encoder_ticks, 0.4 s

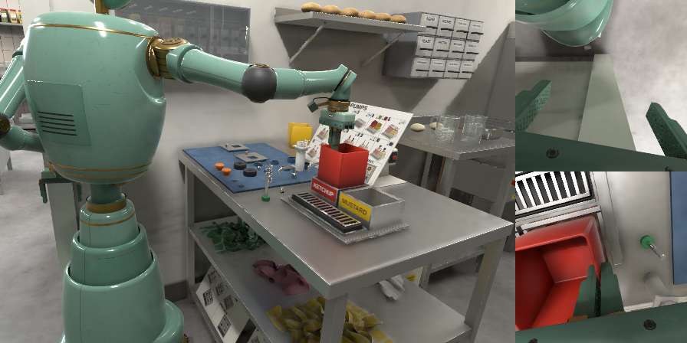R joints 115 116 -104 81 118 -113 48, 174 -721 1005, -1 -1 -100, 71 71 -1, 3. L joints -50 -6 7 124 25 -80 45, 70 262 711, 1 2 -100, -53 85 1, 110. Torso joints 370. Base. Camera -906 -783 1271, 91 26 -32, 29 -96 5
3359,3367,865,2971,3387,759,2598,3,1477,1981,2130,3464,2331,1133,2561,110,370,0,0,2048

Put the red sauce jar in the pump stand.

3393,3373,783,2960,3339,837,2556,0,1475,1980,2130,3470,2333,1130,2561,110,368,0,0,2048
